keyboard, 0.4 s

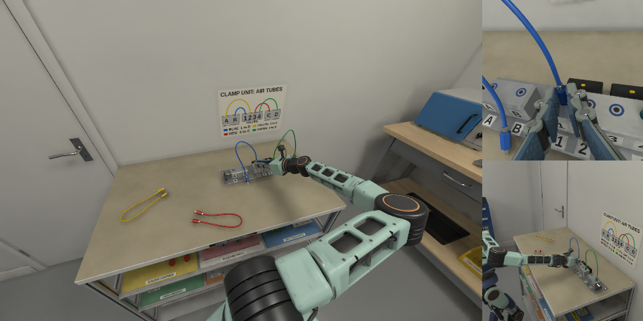R 97 608 733, -60 47 64, 72 -4 70, 12. Base. Head -40 39. Camera 1552, 0 63 78, 100 0 0

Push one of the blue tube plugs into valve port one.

> f1 z11
